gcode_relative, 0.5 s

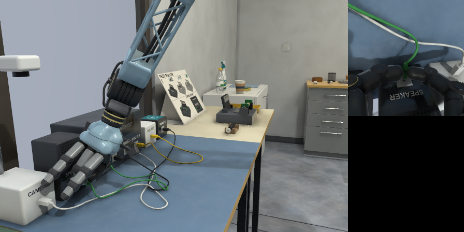R 925 -45 42, 42 14 -90, 20 95 24, 5, tips 0 -16 158, 30 120 161, 0 12 161, -30 120 161. Camera 603 678 382, 11 -97 -21, -99 -11 -1

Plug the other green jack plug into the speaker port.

G91 G1 X8.0 Y-2.6 Z0.4 A0.0 B0.0 C0.0 S0.0
